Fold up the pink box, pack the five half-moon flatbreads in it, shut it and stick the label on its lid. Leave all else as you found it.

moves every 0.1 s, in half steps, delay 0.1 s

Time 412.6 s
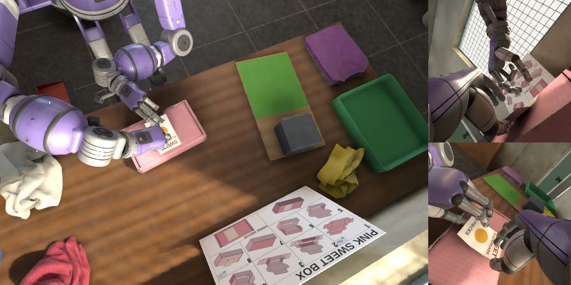C574 R470679299500600500588500547025t515527624i523567626m506567625r490540566e385625318 L470681319571556458466580550035t515481624i524430625m506431625r490460566e481690401

R515510516
R528518529e514500502
R534526531
R531532529
R518530516 Lt501499501
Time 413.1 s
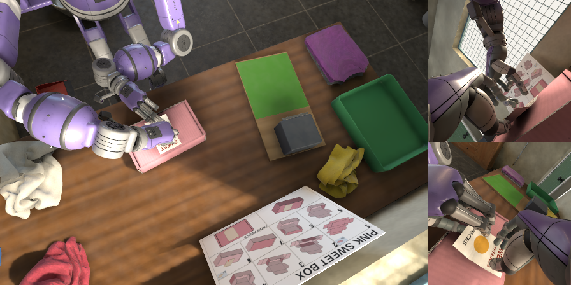C574 R476684305500600500588500547025t515527624i523567626m506567625r490540566e389627319 L470681319571556458466580550035t514480624i524430625m506431625r490460566e481690401

R506522505
R500518500
R500518500
hold
hold
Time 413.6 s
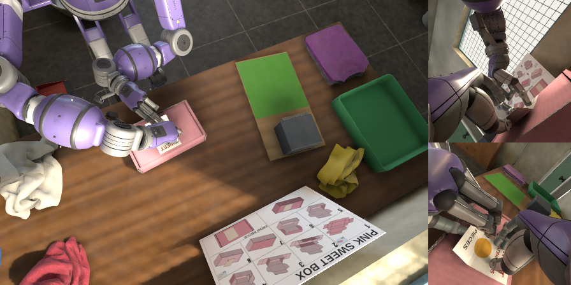C574 R477687306501600500588500547025t515526624i523566625m506567625r490540566e390629319 L470681319571556458466580550034t516480625i524430625m506431625r490460566e481690401

R498514499 L497500503
L495500506
Rt501500500i501502500 L493498508t499500499
L492498509t498500499
Rt500501500m501500500 L491498511t497500499
